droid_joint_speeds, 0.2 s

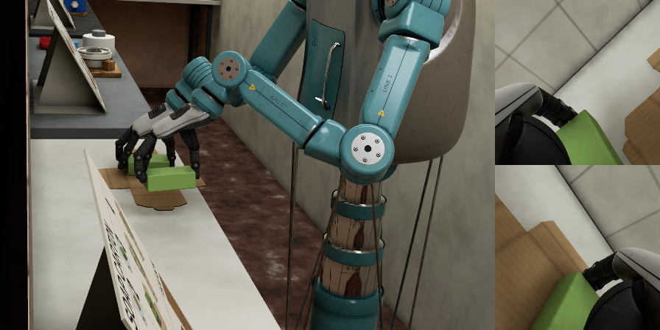R joints 32 4 -50 93 -12 -91 44, 483 -52 24, 0 -21 -98, 100 -1 0, 90, tips 15 -4 124, 21 104 125, 4 99 125. L joints 25 25 -28 115 14 -88 34, 482 191 83, -1 0 -100, -100 0 1, 86, tips 15 2 125, 21 -100 126, 3 -97 126. Torso joints 370. Camera 749 1558 549, -28 -91 -30, -96 27 8

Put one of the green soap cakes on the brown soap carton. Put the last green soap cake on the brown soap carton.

[0.00, 0.00, 0.00, 0.02, 0.00, -0.02, -0.01, 0.04, 0.000, -0.007, -0.001, 0.000, 0.004, -0.007, 0.000, 0.010, 0.000, 0.00, 0.00, 0.00, 0.01, 0.00, 0.00, 0.00, 0.26, 0.000, 0.000, 0.000, 0.000, 0.000, 0.000, 0.000, 0.000, 0.000, 0.000]
